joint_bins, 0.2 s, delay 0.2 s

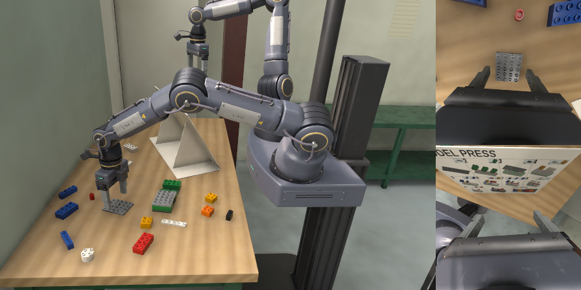R joints -37 1 -51 99 -20 76 -38, 367 -367 1161, 0 0 -100, 48 -88 1, 110. L joints -7 76 0 52 -24 57 1, 632 96 840, 0 0 -100, -35 -94 0, 80. Torso joints 591. Base. Camera 377 935 1439, -8 -90 -43, -100 7 4

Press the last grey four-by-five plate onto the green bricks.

128 128 128 128 128 128 128 255 129 133 128 124 128 126 127 185 128 128 128 128
